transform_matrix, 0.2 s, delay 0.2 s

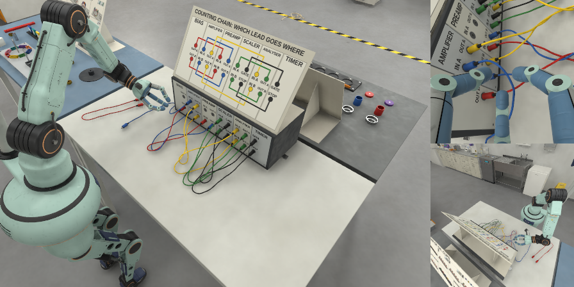R 465 -25 130, 32 -84 -44, -47 26 -84, 30, tips 0 -23 147, 20 11 147, -20 11 146. Base. Camera -142 -852 925, 52 46 -72, 66 -75 0
matrix: -0.821 -0.474 0.318 0.465 -0.476 0.262 -0.839 -0.025 0.315 -0.840 -0.441 0.130; gripper: 0.030; thumb: 0.000 -0.023 0.147; index: 0.020 0.011 0.147; middle: -0.020 0.011 0.146
base: 0.000 0.000 0.000

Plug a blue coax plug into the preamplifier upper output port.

matrix: -0.986 -0.160 -0.035 0.438 -0.046 0.475 -0.879 0.008 0.157 -0.865 -0.476 0.114; gripper: 0.029; thumb: 0.000 -0.024 0.147; middle: -0.020 0.012 0.146
